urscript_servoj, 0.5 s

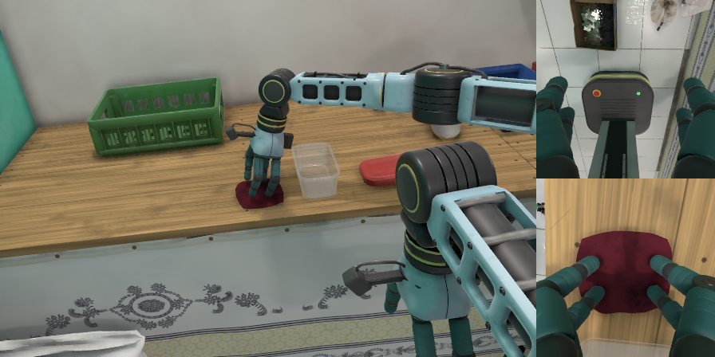R joints 77 56 -69 35 86 -76 60, 579 -582 27, 28 4 -96, 13 -99 0, 50, tips 19 -34 131, 19 32 131, -19 32 131, -19 -32 131. L joints 94 9 -82 92 -86 98 -7, 409 -45 120, 0 0 -100, 0 -100 0, 112, tips 19 66 131, 19 -66 131, -19 -66 131, -19 66 131. Torso joints 406. Camera 571 305 581, -1 -85 -52, -99 7 -9
servoj([1.3510, 0.9743, -1.2034, 0.6093, 1.4942, -1.3214, 1.0387]) # right
rq_move(141) # right
set_thumb([0.019, -0.034, 0.131]) # right
set_index([0.019, 0.032, 0.131]) # right
set_middle([-0.019, 0.032, 0.131]) # right
set_ring([-0.019, -0.032, 0.131]) # right
servoj([1.6374, 0.1568, -1.4355, 1.6038, -1.5008, 1.7142, -0.1137]) # left
rq_move(0) # left
set_thumb([0.019, 0.066, 0.131]) # left
set_index([0.019, -0.066, 0.131]) # left
set_middle([-0.019, -0.066, 0.131]) # left
set_ring([-0.019, 0.066, 0.131]) # left
set_torso([0.406])

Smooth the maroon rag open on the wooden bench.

servoj([1.3515, 0.9445, -1.2325, 0.6037, 1.4560, -1.3828, 1.1057]) # right
rq_move(136) # right
set_index([0.019, 0.034, 0.131]) # right
set_middle([-0.019, 0.035, 0.131]) # right
set_ring([-0.019, -0.035, 0.131]) # right
servoj([1.6373, 0.1543, -1.4361, 1.5997, -1.5009, 1.7145, -0.1154]) # left
